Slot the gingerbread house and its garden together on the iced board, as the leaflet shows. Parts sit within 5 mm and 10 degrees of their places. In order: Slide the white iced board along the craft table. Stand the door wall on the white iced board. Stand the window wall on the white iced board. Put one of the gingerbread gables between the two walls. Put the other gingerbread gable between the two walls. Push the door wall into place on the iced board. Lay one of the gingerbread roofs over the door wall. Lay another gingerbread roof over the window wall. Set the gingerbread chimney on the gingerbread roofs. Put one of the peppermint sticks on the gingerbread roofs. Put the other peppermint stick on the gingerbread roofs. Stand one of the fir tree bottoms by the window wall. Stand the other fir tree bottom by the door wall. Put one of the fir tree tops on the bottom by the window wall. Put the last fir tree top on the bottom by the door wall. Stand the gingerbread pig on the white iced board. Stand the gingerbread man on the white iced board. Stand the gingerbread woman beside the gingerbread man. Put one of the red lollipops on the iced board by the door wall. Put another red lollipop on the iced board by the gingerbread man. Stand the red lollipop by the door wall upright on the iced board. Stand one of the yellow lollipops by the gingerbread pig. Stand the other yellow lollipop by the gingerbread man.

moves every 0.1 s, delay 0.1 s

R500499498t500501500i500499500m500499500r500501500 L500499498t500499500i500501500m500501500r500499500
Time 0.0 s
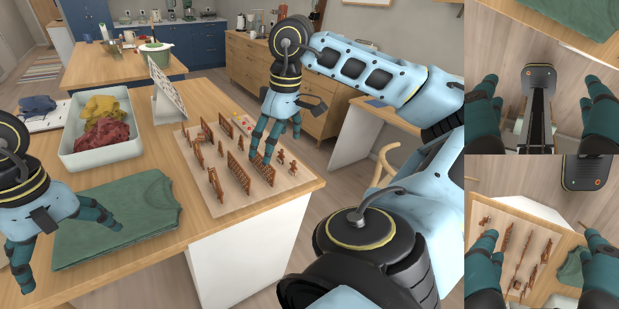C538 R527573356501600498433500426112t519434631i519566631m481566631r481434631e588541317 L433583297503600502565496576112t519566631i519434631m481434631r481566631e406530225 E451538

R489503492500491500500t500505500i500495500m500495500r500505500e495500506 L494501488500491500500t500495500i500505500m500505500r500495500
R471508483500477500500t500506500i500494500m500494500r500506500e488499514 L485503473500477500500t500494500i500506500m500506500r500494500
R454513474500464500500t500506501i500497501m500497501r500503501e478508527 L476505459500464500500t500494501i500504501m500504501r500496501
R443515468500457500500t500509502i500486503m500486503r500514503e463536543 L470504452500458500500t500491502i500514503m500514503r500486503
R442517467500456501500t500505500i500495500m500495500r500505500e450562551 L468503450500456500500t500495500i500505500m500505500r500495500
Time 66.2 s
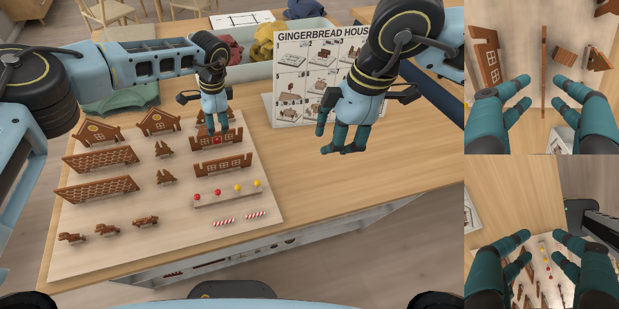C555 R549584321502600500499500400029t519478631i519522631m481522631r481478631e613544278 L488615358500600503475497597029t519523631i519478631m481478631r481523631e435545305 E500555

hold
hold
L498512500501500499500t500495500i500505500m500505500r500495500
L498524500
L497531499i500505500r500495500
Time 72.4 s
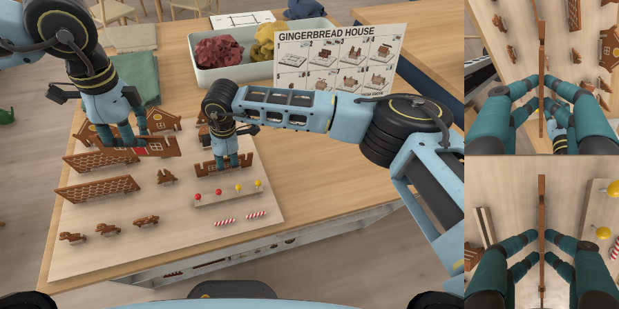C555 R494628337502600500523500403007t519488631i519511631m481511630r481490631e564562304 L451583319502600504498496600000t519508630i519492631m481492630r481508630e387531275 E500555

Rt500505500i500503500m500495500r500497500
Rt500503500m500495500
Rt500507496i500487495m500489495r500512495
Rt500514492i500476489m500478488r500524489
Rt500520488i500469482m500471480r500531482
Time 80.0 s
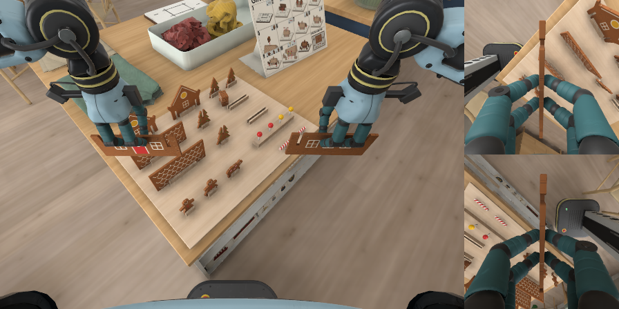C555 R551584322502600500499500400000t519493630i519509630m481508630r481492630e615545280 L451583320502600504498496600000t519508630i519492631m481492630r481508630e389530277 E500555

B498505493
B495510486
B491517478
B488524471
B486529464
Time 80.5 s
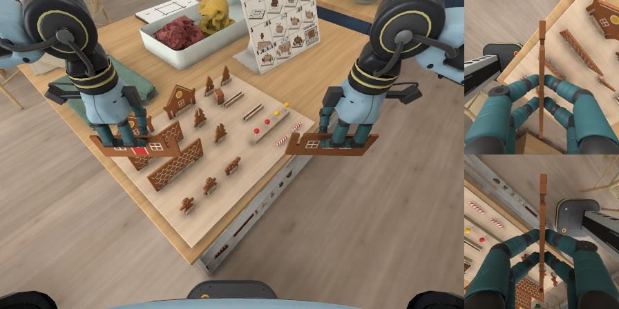C555 R550585321502600499499499400000t519493630i519509630m481508630r481492630e613545279 L450583319502600503498497600000t519508630i519492631m481492630r481508630e386530273 E500555

B484534457
B482540450
B480545444
B478549438
Lt500484492 B476553434
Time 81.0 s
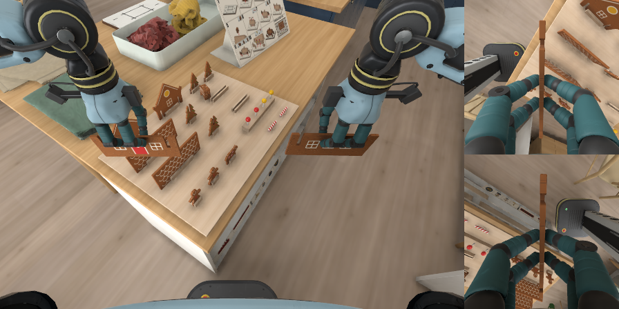C555 R550585322502600499499499400000t519493630i519509630m481508630r481492630e614545281 L450583319502600503498497600000t519508631i519492631m481492630r481508630e388530273 E500555

B474557429
B473560425
B473563422
B472565419
B471567417
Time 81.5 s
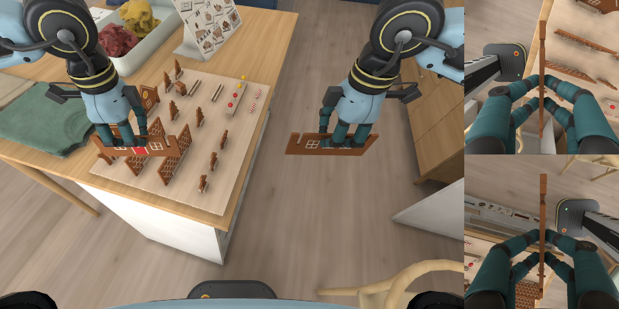C555 R550585322502600500499500400000t519493630i519509630m481508630r481492630e614545284 L450582320502600504498496600000t519508631i519492631m481492630r481508630e388530274 E500555

B471568416
B471568415
B471568415
B471568416
B472567418
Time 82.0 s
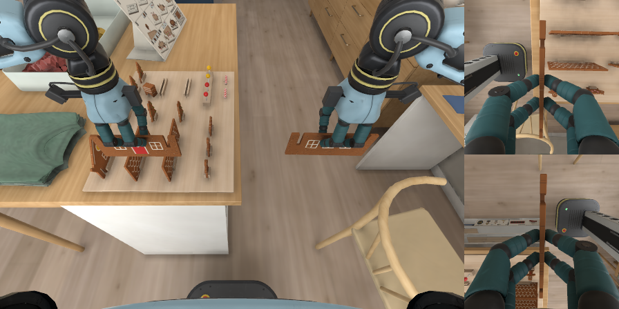C555 R550584322502600500499500400000t519493630i519509630m481508630r481492630e615545284 L450583320502600504498496600000t519508631i519492631m481492630r481508630e389530274 E500555

B472564420
B473562423
B474559427
B475556431
B477552435
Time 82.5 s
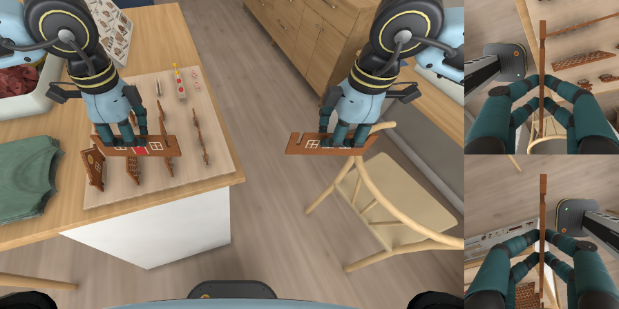C555 R550584322502600500499500400000t519493630i519509630m481508630r481492630e615545283 L450583320502600504498496600000t519508631i519492631m481492630r481508630e389530274 E500555

B479548440
B480543446
B482537453
B485532459
B487527466
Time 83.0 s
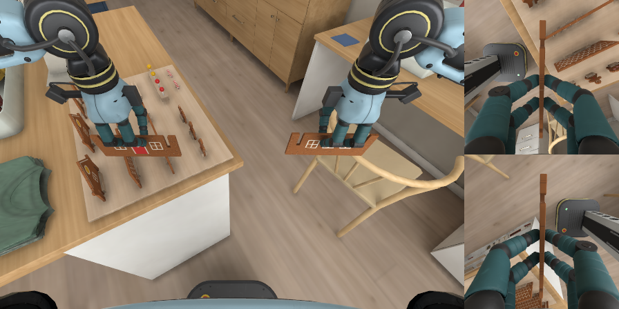C555 R551584322502600500499500400000t519493630i519509630m481508630r481492630e615545281 L451583320502600504498496600000t519508631i519492631m481492630r481508630e389530275 E500555

B489521473
B492515481
B496509488
B498504495
B498503498
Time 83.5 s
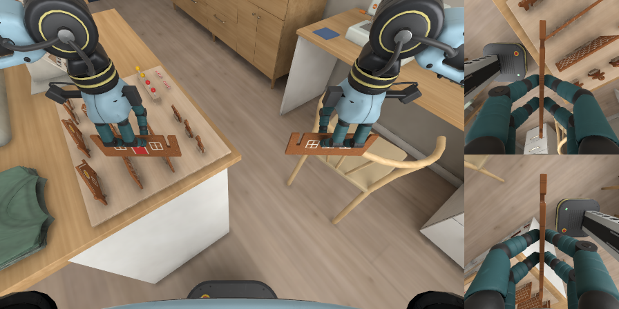C555 R551584322502600500499500400000t519493630i519509630m481508630r481492630e614545279 L451583320502600504498496600000t519508631i519492631m481492630r481508630e388530275 E500555

B496506498
B493511496
B490516495
B488520493
B485524491
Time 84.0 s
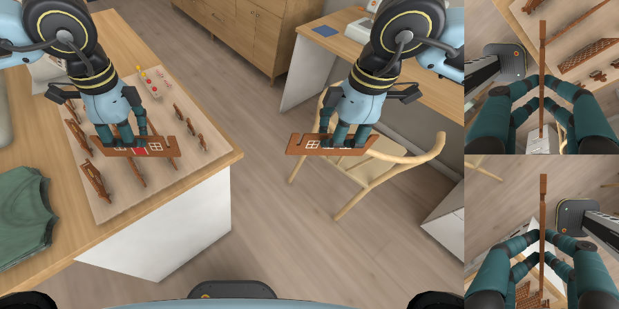C555 R550585322502600500499500400000t519493630i519509630m481508630r481492630e614545278 L450583319502600504498496600000t519508631i519492631m481492630r481508630e387530275 E500555

B482528490
B480532489
B478536487
B475540486
B473544484
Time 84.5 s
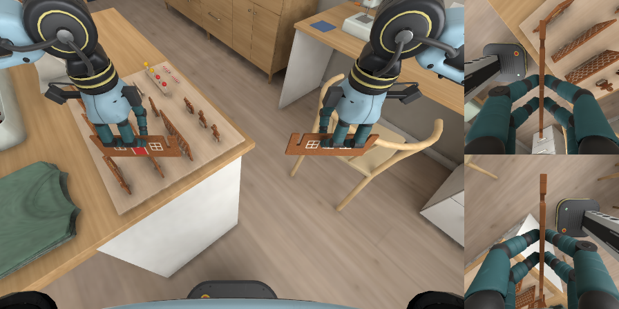C555 R550585322502600500499500400000t519493630i519509630m481508630r481492630e615545280 L450583319502600504498496600000t519508631i519492631m481492630r481508630e388530275 E500555

B471547483
B469550482
B467552482
B466555481
B465557480
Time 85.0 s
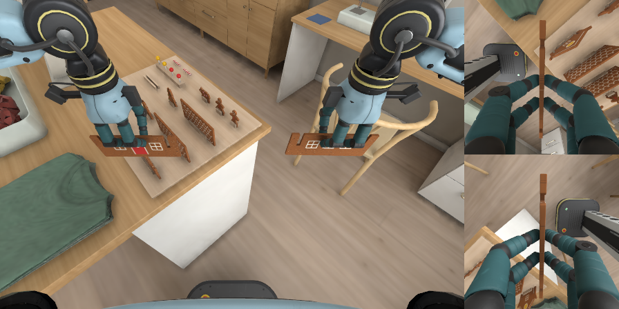C555 R550585322502600500499500400000t519493630i519509630m481508630r481492630e616545280 L450583319502600504498496600000t519508631i519492631m481492630r481508630e389530276 E500555

B464560478
B463561478
B462563478
B461564478
B460564477
